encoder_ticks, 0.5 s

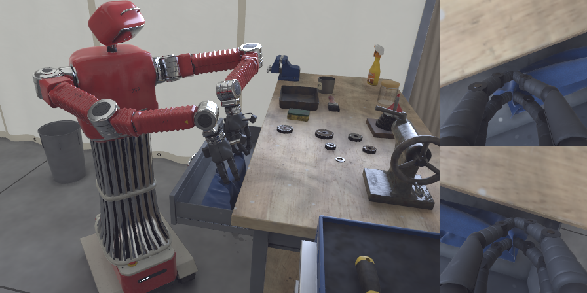R joints 88 -15 -66 41 67 -80 79, 646 186 142, 16 31 -94, 89 -45 0, 0, tips 18 -4 147, 18 6 148, -18 6 148, -18 -10 148. L joints 119 64 -116 121 -103 77 -8, 503 328 141, 28 12 -95, 39 -92 0, 0, tips 18 4 148, 18 -6 149, -18 -8 147, -18 6 147. Torso joints 330. Camera 1447 -352 744, -76 47 -45, 52 85 1
3044,1877,1302,2517,2808,1138,2942,0,18,-4,147,18,6,148,-18,6,148,-18,-10,148,3401,2773,731,3430,877,2921,1955,0,18,4,148,18,-6,149,-18,-8,147,-18,6,147,330

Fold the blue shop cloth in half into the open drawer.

3101,1928,1323,2630,2846,1052,3012,0,18,13,138,18,-19,134,-18,-18,134,-18,15,135,3497,2771,776,3474,956,3007,1973,0,18,-14,138,18,22,133,-18,15,134,-18,-18,133,330
